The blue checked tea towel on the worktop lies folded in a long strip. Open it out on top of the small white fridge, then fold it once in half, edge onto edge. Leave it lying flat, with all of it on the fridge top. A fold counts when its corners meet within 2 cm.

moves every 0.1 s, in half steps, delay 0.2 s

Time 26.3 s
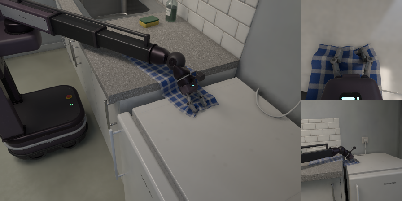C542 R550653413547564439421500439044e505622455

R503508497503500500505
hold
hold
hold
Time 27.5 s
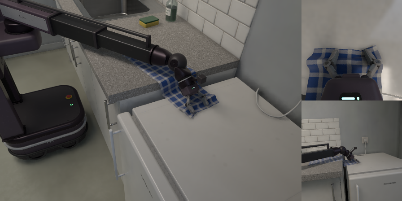C542 R551654412546566440421500439065e506622452

R516504453
R516504453
R515504462498502501500
R513504471498502501508
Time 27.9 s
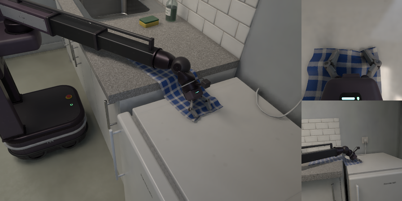C542 R553654405545566440420501440065e509622446

R509504482
hold
R502504496501500502506
hold
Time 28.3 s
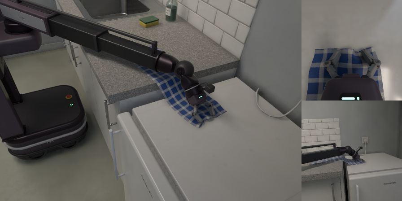C542 R555654399545566440419501441063e512622441

hold
R502504496500500500508
hold
hold
